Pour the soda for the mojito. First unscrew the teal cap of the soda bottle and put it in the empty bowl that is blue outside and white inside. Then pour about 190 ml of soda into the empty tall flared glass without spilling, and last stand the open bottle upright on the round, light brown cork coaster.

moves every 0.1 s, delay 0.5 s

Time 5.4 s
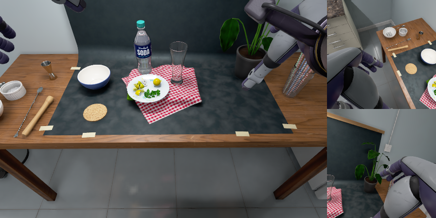C548 R544550324489585551557463574106t516488636i528615637m506616638r482616634 L458530315534585540593463500106t517512636i528385637m506384638r482384634

hold
R498501505498499502500
R496502514496498505500
R492504527493495510500
R488506539490493515500
R485509549490491520500
R482511556491490523500
R482512560494490523500
R482514561497491523500
R482515559501494523500
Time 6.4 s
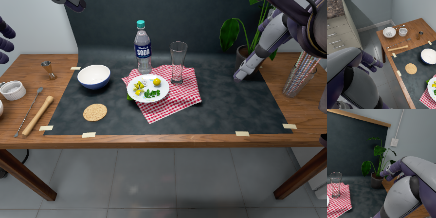C548 R541551332477588542556476579106t516488636i528615637m506616638r482616634 L458530315534585540593463500106t517512636i528385637m505384638r482384634

R482515558503496521500
R482516557505499519500
R481516555507502517500
R480517554508504515500
R480518553509505514500
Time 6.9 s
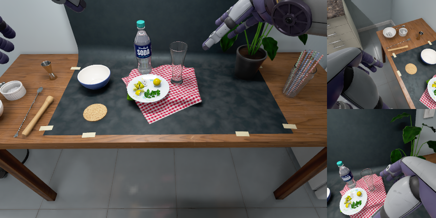C548 R529557361437574522543509590106t516488636i528615637m505616638r482616634 L458530315534585540593463500106t517512636i528385637m505384638r482384634

R481518552509506512500
R482518552509506511500
R482520551509507512500
R483521549509508514500
R485519539507508512500
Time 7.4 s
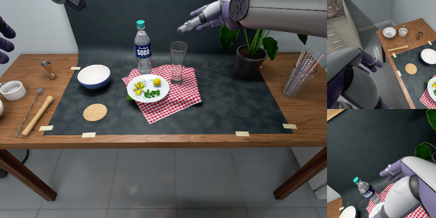C548 R516565391417548529539513591106t516488636i528615637m505616638r482616634 L458530315534585540593463500106t517512636i528385637m506384638r482384634

R489515527505508509500
R492508515503506507500
R494507509501504505500
R497503504501503502500
hold
